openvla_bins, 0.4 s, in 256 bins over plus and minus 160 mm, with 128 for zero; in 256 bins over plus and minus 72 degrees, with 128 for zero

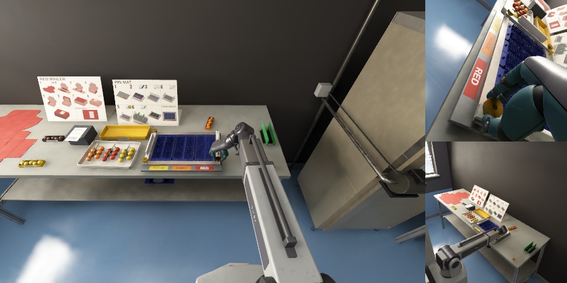R 30 91 963, 0 70 72, -98 -13 12, 21, tips 15 28 121, 23 64 123, 7 65 122, -8 29 71, -17 29 64. Base. Head 1 46. Camera 832, 0 -70 -72

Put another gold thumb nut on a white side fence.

128 127 130 128 128 128 16 128 128 128 128 128 128 128 128 128 128 128 128 128 128 128 128 128 128 128 128
